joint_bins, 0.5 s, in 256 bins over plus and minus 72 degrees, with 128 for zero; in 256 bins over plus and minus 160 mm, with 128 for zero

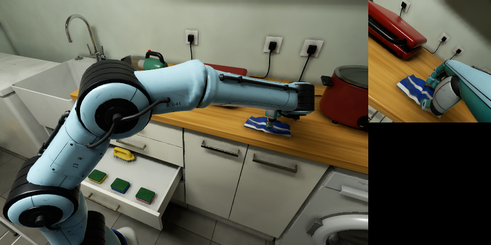R joints 93 4 30 73 54 49 -81, 358 -720 547, 17 -17 -97, 73 -63 24, 43, tips 18 25 148, 25 86 149, 5 85 149, -15 86 145, -33 88 130. Camera -63 -197 1000, 73 -29 -62, -38 -92 -2

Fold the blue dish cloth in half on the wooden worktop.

127 161 109 92 112 168 126 95 128 128 128 128 128 128 128 128 128 128 128 128 128 128 128
